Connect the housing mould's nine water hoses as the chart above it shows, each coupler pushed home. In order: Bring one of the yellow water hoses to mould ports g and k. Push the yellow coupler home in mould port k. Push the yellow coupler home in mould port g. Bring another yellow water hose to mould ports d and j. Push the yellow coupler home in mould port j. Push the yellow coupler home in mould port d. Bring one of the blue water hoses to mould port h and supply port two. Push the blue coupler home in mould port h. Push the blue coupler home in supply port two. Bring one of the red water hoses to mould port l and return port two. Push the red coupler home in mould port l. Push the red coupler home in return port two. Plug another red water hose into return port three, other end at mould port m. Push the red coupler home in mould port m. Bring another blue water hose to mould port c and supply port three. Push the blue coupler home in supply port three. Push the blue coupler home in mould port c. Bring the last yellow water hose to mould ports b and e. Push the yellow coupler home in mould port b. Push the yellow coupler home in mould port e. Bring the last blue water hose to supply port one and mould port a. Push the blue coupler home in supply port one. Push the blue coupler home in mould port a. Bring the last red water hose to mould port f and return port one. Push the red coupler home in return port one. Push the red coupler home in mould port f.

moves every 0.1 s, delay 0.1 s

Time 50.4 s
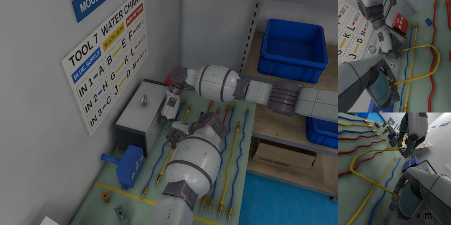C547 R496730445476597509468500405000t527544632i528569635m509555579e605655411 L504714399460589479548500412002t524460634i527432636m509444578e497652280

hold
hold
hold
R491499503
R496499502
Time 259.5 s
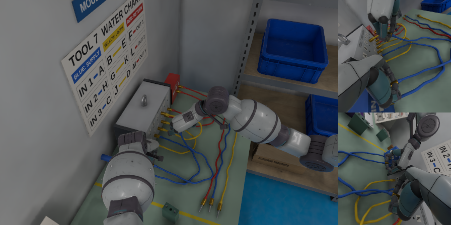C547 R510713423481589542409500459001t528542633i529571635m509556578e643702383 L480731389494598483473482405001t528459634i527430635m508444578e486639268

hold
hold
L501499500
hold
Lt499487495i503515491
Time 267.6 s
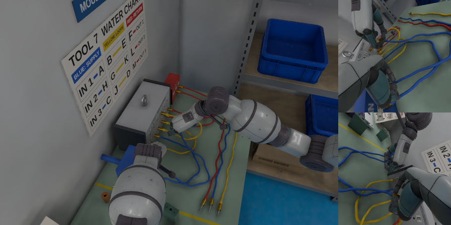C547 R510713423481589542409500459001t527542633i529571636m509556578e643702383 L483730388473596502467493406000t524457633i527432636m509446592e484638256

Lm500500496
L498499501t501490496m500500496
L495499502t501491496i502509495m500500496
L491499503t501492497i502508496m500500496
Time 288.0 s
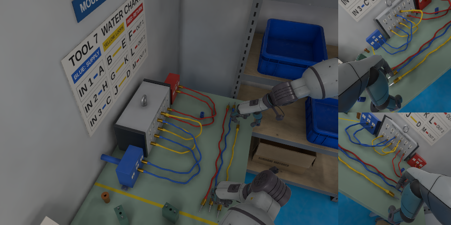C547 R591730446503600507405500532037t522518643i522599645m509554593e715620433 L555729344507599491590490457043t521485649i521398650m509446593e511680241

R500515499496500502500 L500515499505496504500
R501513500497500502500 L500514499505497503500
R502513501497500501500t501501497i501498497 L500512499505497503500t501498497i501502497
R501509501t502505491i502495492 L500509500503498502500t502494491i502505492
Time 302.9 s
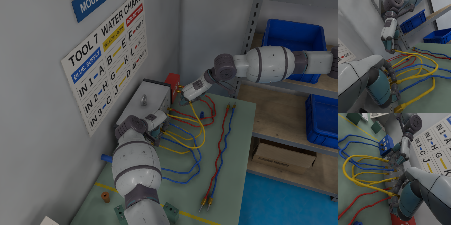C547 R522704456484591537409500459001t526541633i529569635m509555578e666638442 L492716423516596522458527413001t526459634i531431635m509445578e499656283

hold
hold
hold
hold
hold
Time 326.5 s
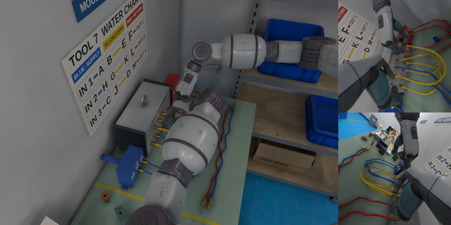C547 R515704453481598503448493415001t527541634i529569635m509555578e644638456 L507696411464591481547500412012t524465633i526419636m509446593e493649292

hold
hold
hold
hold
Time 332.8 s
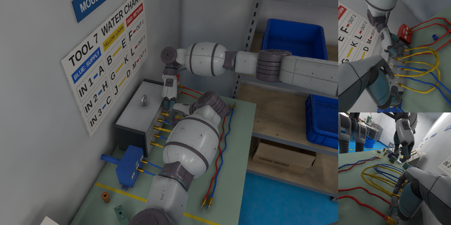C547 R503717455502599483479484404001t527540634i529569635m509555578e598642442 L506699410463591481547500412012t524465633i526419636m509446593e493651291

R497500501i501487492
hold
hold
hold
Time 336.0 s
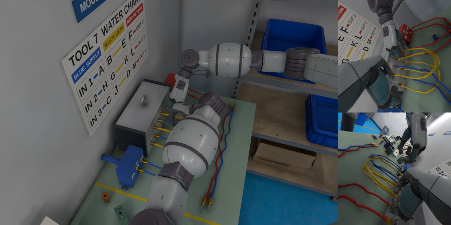C547 R505715454472596499468489406000t524541634i527568637m509555592e629646451 L506699410463591481547501412012t524465633i526419636m509446593e493651291

Rt501510495i502490494m500499496
Rt501511495i502489494
Rm500500496
Rm500500496
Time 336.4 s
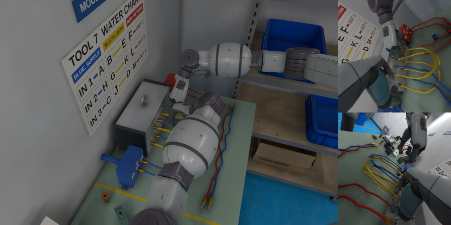C547 R505715454473596499468489406000t524542633i527567636m509554589e629646451 L506699410463591481547500412012t524465633i526419636m509446593e493651291

R499499501m500500496
R496499502m500500496
R492499503
R489499503m500500496
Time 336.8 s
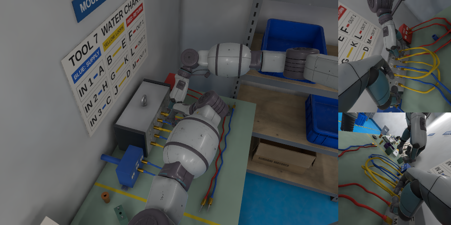C547 R505715454473596498468489406000t525542633i527567636m509554583e629646451 L507699410463591481547501412012t524465633i526419636m509446593e493651291

R487500503
R486501503e487497498
R485501505m500501498e485496498
R483500506e483498496
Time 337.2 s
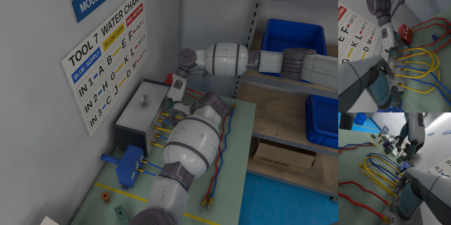C547 R502715455472596499468489406000t526542633i528567635m509554580e625646450 L507699410463591481547501412012t524465633i526419636m509446593e493651291

R484501506500500500500e483500495
R487501504e487499496
hold
hold
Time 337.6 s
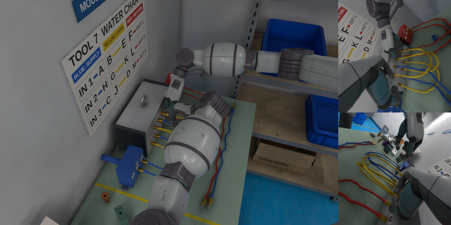C547 R500715455472596499468490406000t527542632i528567635m509555579e622645450 L507698410463591481547501412012t524465633i526419636m509446593e493651291

hold
R489501505m500501500
R489500505t498507498i501496498m500500503
R490500505t498500500i500505500m500498508
R492500504t498496501i499512501m500499509
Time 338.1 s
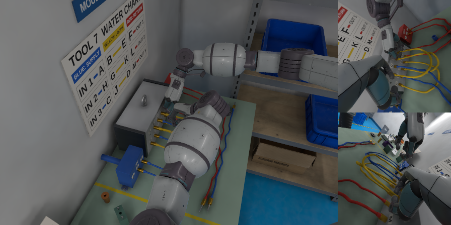C547 R500715455472596499468490406000t527542632i528567635m509556579e622645450 L507698410463591481547501412012t524465633i526419636m509446593e493651291

R495500502t498495501i498512501m500500508
R499499499t498495501i497513503m499501507
R504500496i497511502
R509503494t500499500i498509502m500500503
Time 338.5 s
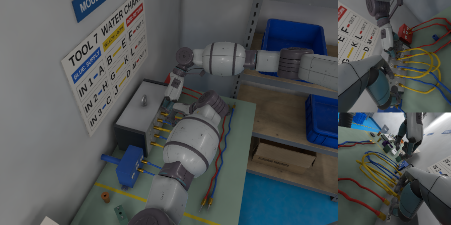C547 R499714456471596499468489406007t525538633i527576634m509554590e623645450 L506699410463591481547501412012t524465633i526419636m509446593e493650291

R507502495t500504500i499502502
Rt500507500i500497501
R499501499t500506500
Ri501494500
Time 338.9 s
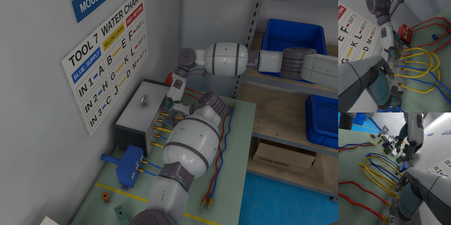C547 R502714455472596498468489406005t524541634i526580636m509554593e625645451 L506699410463591481547500412012t524465633i526419636m509446593e493651290

Rt500497500i501494500
Ri501494500
Ri501494500
Ri500495500
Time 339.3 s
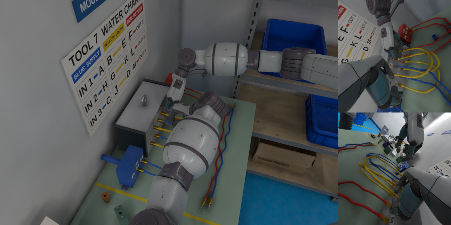C547 R502715455472596498468489406003t524539634i527573636m509554593e625645451 L506699410463591481547500412012t524465633i526419636m509446593e493651291

Ri500495500
Ri500495500
Rt500505498i500498498m500500499
Rt501509497i501495497m500500496
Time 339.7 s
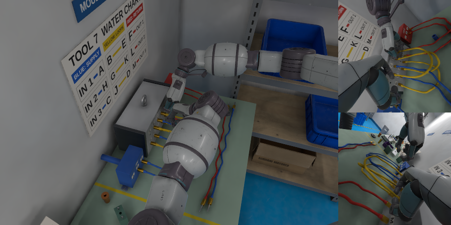C547 R501715454472596499468489406002t524539634i527568636m509554593e625645451 L506699410463591481547500412012t524465633i526419636m509446593e493651291

Rt501511496i502492495
Rt501508498i501493497m500500496
Rt501507497m500500496
Rt501508497m500500496
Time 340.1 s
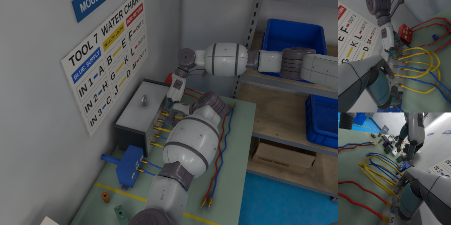C547 R502715455472596499468489406000t524542633i528567635m509554589e625645451 L506699410463591481547500412012t524465633i526419636m509446593e493651291

R499500500i501492496m500500496
R497500501t501509497m500500496
R494500501m500500496
R493499502t502510496i502491495m500500496
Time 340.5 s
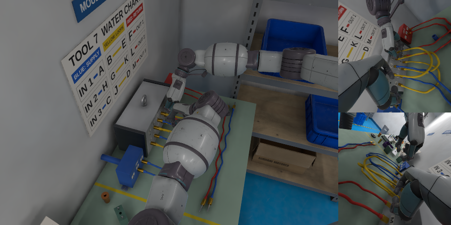C547 R501715455472596499468489406000t524543633i527567636m509555583e625645450 L506699410463591481547501412012t524465633i526419636m509446593e493651291

R491499502t501511496i502490495m500500497
R489500503m500501497
R488500504
R487500505
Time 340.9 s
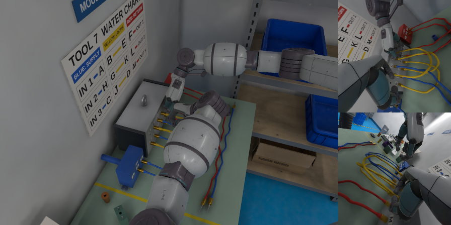C547 R500715455472596499468489406000t527543633i528567635m509555579e623645450 L507699410463591481547501412012t524465633i526419636m509446593e493651291

R486501505
hold
hold
hold
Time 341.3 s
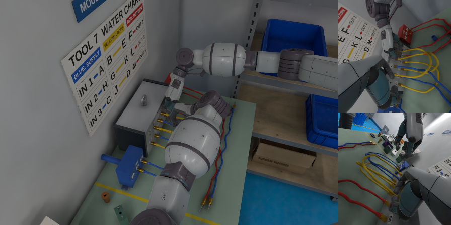C547 R500715455473596499468490406000t527543633i528567635m509556578e622646449 L507698410463591481547501412012t524465633i526419636m509446593e493651291

Rt498510496
R488500505t498507497i501495497m500499503
R489500505t497500499i499505499m500499507
R490501504t497495500i498511500m500499512
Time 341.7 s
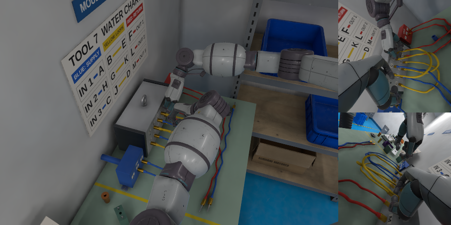C547 R500715455472596499468490406000t527543632i528568635m509555581e622646450 L507698410463591481547501412012t524465633i526419636m509446593e493651291

R494500502t497493501i498512501m500500511
R499498500t497494501i497512503
R503498498t499497501i497512504
R507502495i498509502
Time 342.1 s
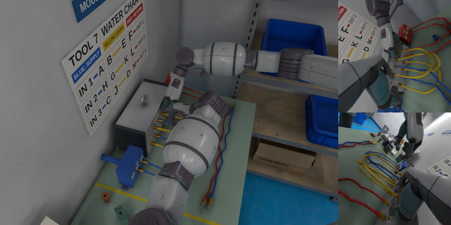C547 R499714456471596499468489406009t524537633i526578635m509554592e623645450 L506699410463591481547501412012t524465633i526419636m509446593e493650291

R506503496t500501500i498506501
R503502498i499503501
Ri499501501
Rt501502500i499500500
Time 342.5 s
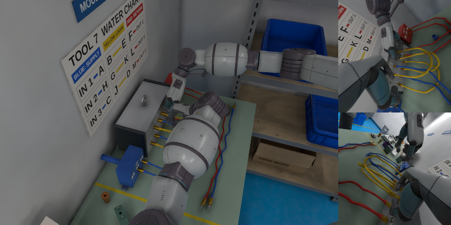C547 R502714455472596498468489406011t524537633i525584636m509555592e625646450 L506699410463591481547500412012t524465633i526419636m509446593e493651290

Rt501503500i501495500
Ri501494499
Rt500501500
Ri501494500
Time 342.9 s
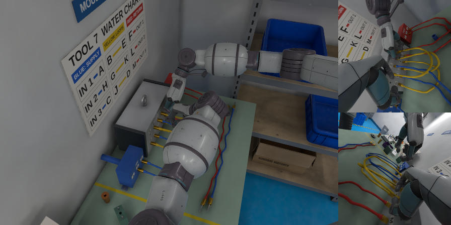C547 R501714455472596498468489406007t524540633i526580636m509555592e625646450 L506699410463591481547500412012t524465633i526419636m509446593e493651290

Ri501495500
Rt500502500i501495500
Rt500503500i501495500
Rt500504500i500495500
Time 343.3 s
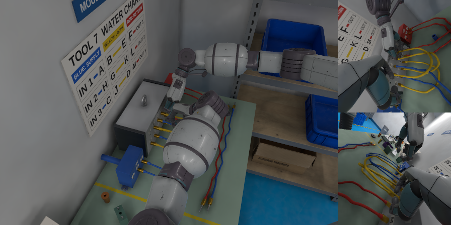C547 R502715455472596498468489406003t524541633i527574635m509555592e625646450 L506699410463591481547500412012t524465633i526419636m509446593e493651291

Rt500504500i500495500
Rt500499500i500495500
Ri500498500
Rt500504498i501496498m500500499
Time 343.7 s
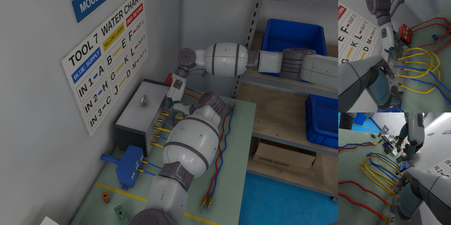C547 R502715455472596499468489406000t524542634i527569636m509555592e625646450 L506699410463591481547500412012t524465633i526419636m509446593e493651291

Rt501509496i502493496m500500496
Rt501512495i502491495
Rm500500496
R499500500i501491495m500500496
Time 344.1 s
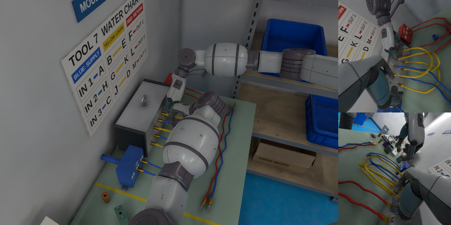C547 R502715455472596499468489406000t524544633i528568635m509555589e625646450 L506699410463591481547500412012t524465633i526419636m509446593e493651291

R496500501m500500496
R494499502m500500496
R492500503m500500496e492496500
R490500504m500500496
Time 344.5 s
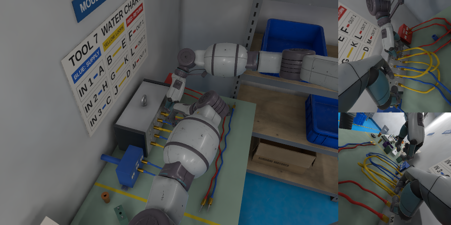C547 R501715455472596499468489406000t525544633i527568635m509555584e625646450 L507699410463591481547501412012t524465633i526419636m509446593e493651291

R488500505m500500496
R487500505
R486501506
R485501507
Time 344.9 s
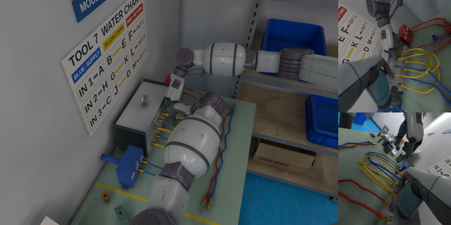C547 R500715455473596498468489406000t527544633i527568635m509555579e622645450 L507699410463591481547501412012t524465633i526419636m509446593e493651291

hold
hold
hold
hold
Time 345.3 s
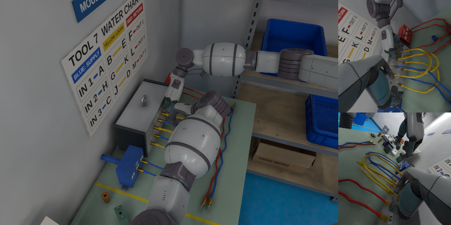C547 R500715455472596499468489406000t527544632i528568634m509555579e622645450 L507698410463591481547501412012t524465633i526419636m509446593e493651291

Rm500501499
R488500505
R494501503
R499501500500501500500
R503501498
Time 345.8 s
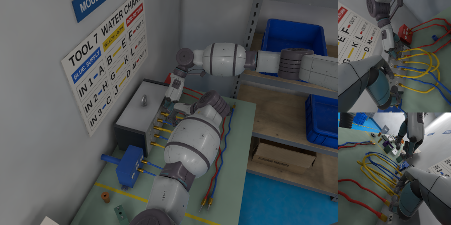C547 R500715455472596499468490406000t527544633i527569635m509556578e624645450 L507698410463591481547501412012t524465633i526419636m509446593e493651291

R504501497t498508497i501493497m500500501
Rt499502499i500501499m500499506
Rt499494501i499509500m500499507
Rt500491502i499512500m500498510
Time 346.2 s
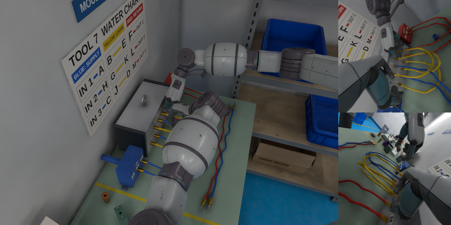C547 R501715455472596499468490406000t525544633i527569635m509555580e625645451 L506699410463591481547500412012t524465633i526419636m509446593e493651290

Rt500491502i498513501m500499509
Rt500495500i499512502m499500507
R499500499t500499499i499510502
Ri499508502
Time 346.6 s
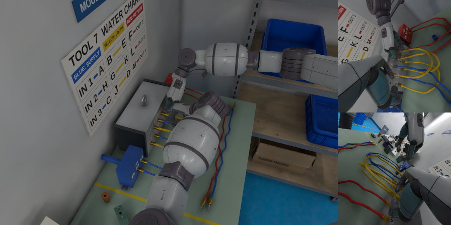C547 R502715455472596499468489406011t524534635i526579634m509554592e625646451 L507699410463591481547500412012t524465633i526419636m509446593e493651291

hold
R499501499
R502495499502502500500i499502501
R507486496505504500500i499501501
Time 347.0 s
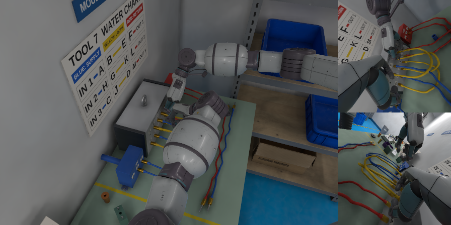C547 R502715455472596498468489406014t524535634i526584635m508554593e625646450 L506699410463591481547500412012t524465633i526419636m509446593e493651291

R514477494508508500500 L502499496501499499500
R521471493509511500500i501497500e543477515 L507500489501497498500
R526475493507513501500i501496499 L514501478500494495500
R526485495503513501500 L519501468500492493500e500509482
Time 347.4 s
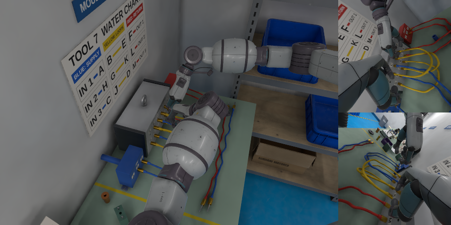C547 R506707454473596510458498409014t524535634i525585636m508554593e637640455 L507699409465592481548501412012t524465633i526419636m509446593e493652289

R521494497500512500500 L519500466500492493500
R514497499499509500500i500499500 L515500472500494495500
R507499499500505500500 L509500483500496496500
L504500493
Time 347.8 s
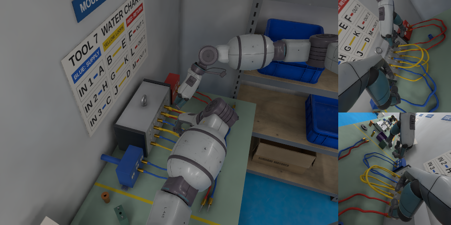C547 R515703452475595517444500417012t524535634i526582635m508554593e650635457 L515699396475595479556497418012t524465633i526419636m509446593e494656282

R500500501 L501500499
hold
hold
hold
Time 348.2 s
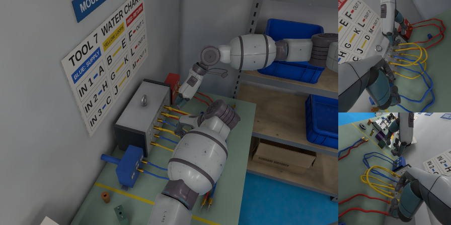C547 R516703453475595518443500418012t524535634i526582635m508554593e652635458 L516700394477595479558496419012t524465633i526419636m509446593e494657280

hold
hold
L500499500
R500500500
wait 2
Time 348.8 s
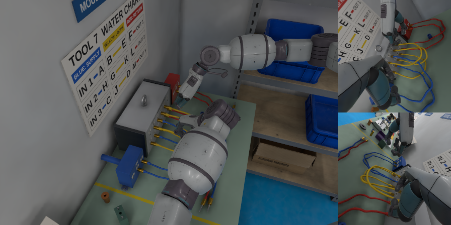C547 R516703453475595518443500418012t524535634i526582635m508554593e652635458 L516699394477595479558496419012t524465633i526419636m509446593e494657281

hold
Re501509497
Re501520493
Re501527489
Re500527488
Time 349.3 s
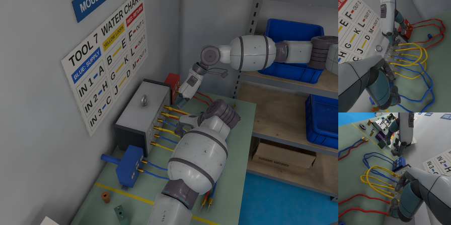C547 R516703452475595518443500418012t524535634i526582635m508554593e652641455 L516699394477595478558496419012t524465633i526419636m509446593e494657281

Re499527487 L500499500
Re498529486
Re497530485
Re495530484
